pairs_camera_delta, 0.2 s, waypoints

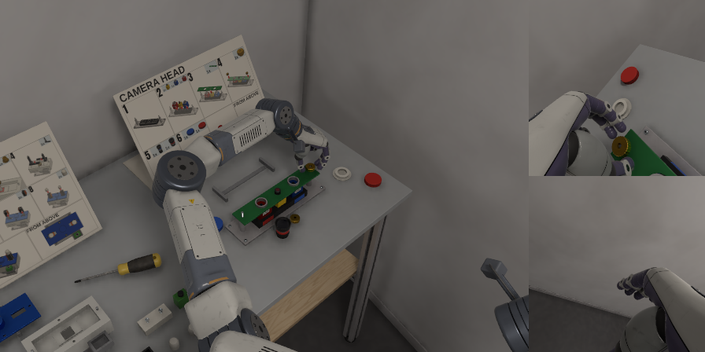R 434 291 867, 0 70 72, 95 -21 21, 96, tips 15 -12 123, 21 106 124, 4 106 125, -13 107 122, -28 104 102. L 123 -27 1445, -1 70 71, -92 27 -28, 31, tips 15 -23 124, 24 -70 126, 7 -69 125, -10 -41 61, -22 -40 55. Base. Camera 1097, 0 -70 -72

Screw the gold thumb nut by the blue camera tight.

R: position x=+0 y=-1 z=+0 | L: position x=-1 y=+0 z=+1 rotation rx=+0.6 ry=-15.3 rz=-15.8 grip=-1 thumb thumb_x=+0 thumb_y=+0 thumb_z=+0 index index_x=+0 index_y=+0 index_z=+0 middle middle_x=+0 middle_y=+0 middle_z=+0 ring ring_x=+0 ring_y=+0 ring_z=+5 little little_x=+1 little_y=+1 little_z=+4 | base forward=+0 left=+0 turn_left=+0.1
